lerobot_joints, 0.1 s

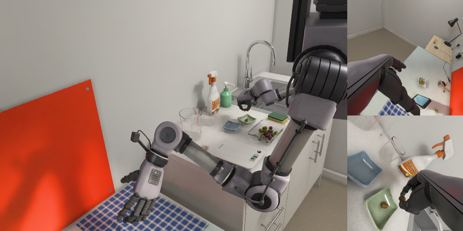R joints -33 48 99 -9 -41 52, 333 -590 82, -2 -37 -93, 96 -27 8, 3, tips 14 34 124, 21 58 125, 5 45 63, -12 43 56, -28 40 51. L joints 12 5 110 -32 -99 127, 504 412 267, 72 10 -69, 43 -84 32, 96, tips 15 12 123, 26 -105 124, 5 -106 125, -16 -106 122, -40 -102 103. Torso joints 750. Base. Camera 99 924 851, 36 -81 -47, -93 -37 -7
{"right_j1.pos": -33.2, "right_j2.pos": 48.4, "right_j3.pos": 98.6, "right_j4.pos": -9.1, "right_j5.pos": -40.9, "right_j6.pos": 52.2, "right_grip.pos": 3, "right_thumb_x.pos": 14.1, "right_thumb_y.pos": 33.8, "right_thumb_z.pos": 124.0, "right_index_x.pos": 21.4, "right_index_y.pos": 58.1, "right_index_z.pos": 125.3, "right_middle_x.pos": 5.0, "right_middle_y.pos": 45.2, "right_middle_z.pos": 62.9, "right_ring_x.pos": -11.8, "right_ring_y.pos": 42.6, "right_ring_z.pos": 55.8, "right_little_x.pos": -27.8, "right_little_y.pos": 40.4, "right_little_z.pos": 51.2, "left_j1.pos": 12.2, "left_j2.pos": 4.9, "left_j3.pos": 110.1, "left_j4.pos": -31.7, "left_j5.pos": -98.5, "left_j6.pos": 126.6, "left_grip.pos": 100, "left_thumb_x.pos": 15.0, "left_thumb_y.pos": 12.0, "left_thumb_z.pos": 123.1, "left_index_x.pos": 25.9, "left_index_y.pos": -105.4, "left_index_z.pos": 124.4, "left_middle_x.pos": 5.0, "left_middle_y.pos": -106.2, "left_middle_z.pos": 125.3, "left_ring_x.pos": -16.1, "left_ring_y.pos": -106.3, "left_ring_z.pos": 121.7, "left_little_x.pos": -39.7, "left_little_y.pos": -102.0, "left_little_z.pos": 103.2, "t1.pos": 750.5, "forward.pos": 0.0, "left.pos": 0.0, "turn_left.pos": 0.0}

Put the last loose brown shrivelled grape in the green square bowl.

{"right_j1.pos": -32.6, "right_j2.pos": 44.3, "right_j3.pos": 99.9, "right_j4.pos": -11.5, "right_j5.pos": -43.2, "right_j6.pos": 51.4, "right_grip.pos": 0, "right_thumb_x.pos": 16.3, "right_thumb_y.pos": 43.4, "right_thumb_z.pos": 121.2, "right_index_x.pos": 20.5, "right_index_y.pos": 47.8, "right_index_z.pos": 121.5, "right_middle_x.pos": 5.0, "right_middle_y.pos": 44.4, "right_middle_z.pos": 63.6, "right_ring_x.pos": -11.6, "right_ring_y.pos": 42.2, "right_ring_z.pos": 56.0, "right_little_x.pos": -27.4, "right_little_y.pos": 39.8, "right_little_z.pos": 51.7, "left_j1.pos": 12.2, "left_j2.pos": 4.7, "left_j3.pos": 110.1, "left_j4.pos": -31.8, "left_j5.pos": -98.5, "left_j6.pos": 126.6, "left_grip.pos": 100, "left_thumb_x.pos": 15.0, "left_thumb_y.pos": 11.9, "left_thumb_z.pos": 123.1, "left_index_x.pos": 25.9, "left_index_y.pos": -105.4, "left_index_z.pos": 124.4, "left_middle_x.pos": 5.0, "left_middle_y.pos": -106.2, "left_middle_z.pos": 125.3, "left_ring_x.pos": -16.1, "left_ring_y.pos": -106.3, "left_ring_z.pos": 121.7, "left_little_x.pos": -39.7, "left_little_y.pos": -102.0, "left_little_z.pos": 103.2, "t1.pos": 750.5, "forward.pos": 0.0, "left.pos": 0.0, "turn_left.pos": 0.0}
